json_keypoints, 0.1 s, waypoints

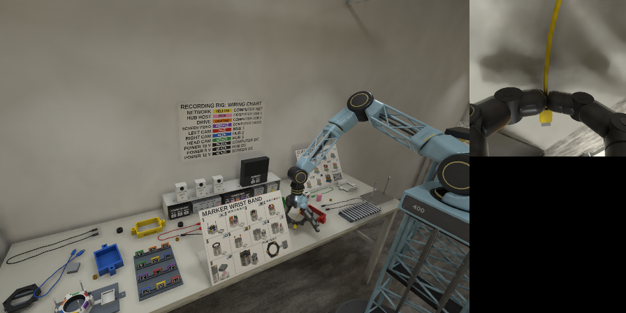R 299 -484 835, 2 20 -98, -68 72 13, 0, tips 0 -14 158, 30 109 169, 0 8 160, -30 111 168. Base. Camera 1077 231 1636, -43 -81 -39, -89 45 5
{"arm": {"points": [296.7, -508.4, 953.0, 306.0, -491.5, 834.2, 292.4, -477.1, 836.8], "thumb": [0.0, -13.6, 157.7], "index": [30.3, 108.8, 168.6], "middle": [0.0, 7.9, 160.4], "ring": [-30.3, 111.1, 167.8]}, "base": [0.0, 0.0, 0.000]}

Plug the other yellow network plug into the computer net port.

{"arm": {"points": [296.5, -509.5, 962.6, 306.0, -491.8, 843.9, 292.4, -477.2, 846.7], "thumb": [0.0, -11.1, 156.6], "index": [30.3, 109.0, 169.3], "middle": [0.0, 4.4, 158.6], "ring": [-30.3, 112.6, 167.2]}, "base": [0.5, 0.0, 0.000]}
